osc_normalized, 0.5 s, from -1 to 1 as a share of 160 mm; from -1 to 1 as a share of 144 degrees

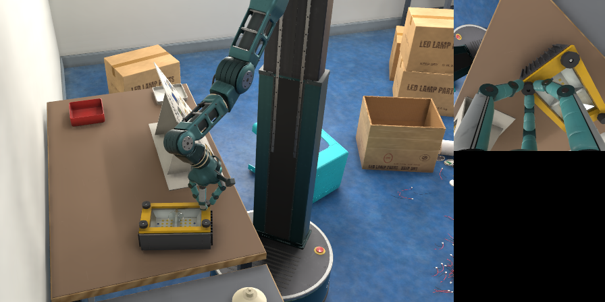R 495 -53 96, 1 -1 -100, 73 -68 1, 18, tips 0 -20 152, 14 8 152, -14 8 151. Base. Camera 1525 488 1117, -74 -34 -58, -42 91 0

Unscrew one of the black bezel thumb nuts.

[0.000, 0.002, 0.001, -0.001, 0.004, 0.418, 0.96, 0.000, 0.000, 0.000, 0.000, 0.000, 0.000, 0.000, 0.000, 0.000, 0.000, 0.000, 0.000]
